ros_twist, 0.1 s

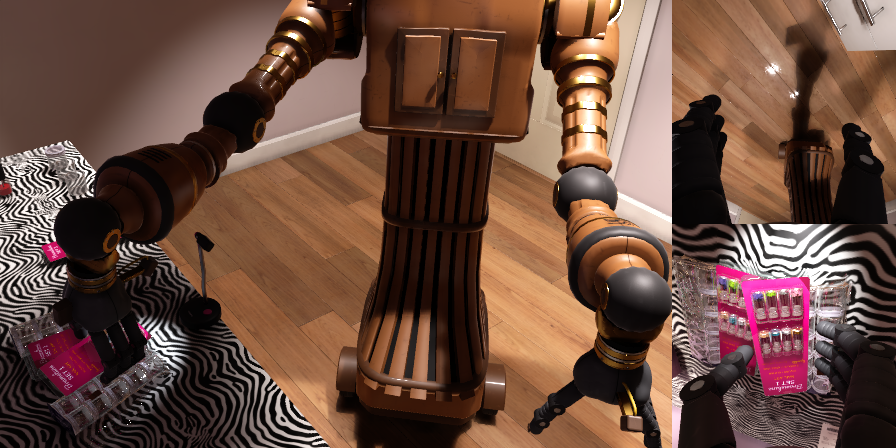R 710 -460 63, -11 -20 -97, 46 86 -22, 69, tips 0 -44 145, 23 43 147, 0 43 147, -23 43 146. L 699 237 3, 0 0 -100, 0 -100 0, 126, tips 0 76 145, 23 -74 147, 0 -74 147, -23 -74 147. Camera 1347 -6 744, -82 -14 -56, -16 99 -1

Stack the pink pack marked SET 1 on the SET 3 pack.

right_twist: {linear: {x: -0.001, y: -0.014, z: -0.030}, angular: {x: 0.00, y: 0.00, z: 0.00}}
right_gripper: {position: 0.069}
right_thumb: {thumb_x: 0.000, thumb_y: 0.000, thumb_z: 0.000}
right_index: {index_x: 0.000, index_y: 0.000, index_z: 0.000}
right_middle: {middle_x: 0.000, middle_y: 0.000, middle_z: 0.000}
right_ring: {ring_x: 0.000, ring_y: 0.000, ring_z: 0.000}
left_twist: {linear: {x: 0.000, y: 0.000, z: 0.000}, angular: {x: 0.00, y: 0.00, z: 0.00}}
left_gripper: {position: 0.126}
left_thumb: {thumb_x: 0.000, thumb_y: 0.000, thumb_z: 0.000}
left_index: {index_x: 0.000, index_y: 0.000, index_z: 0.000}
left_middle: {middle_x: 0.000, middle_y: 0.000, middle_z: 0.000}
left_ring: {ring_x: 0.000, ring_y: 0.000, ring_z: 0.000}
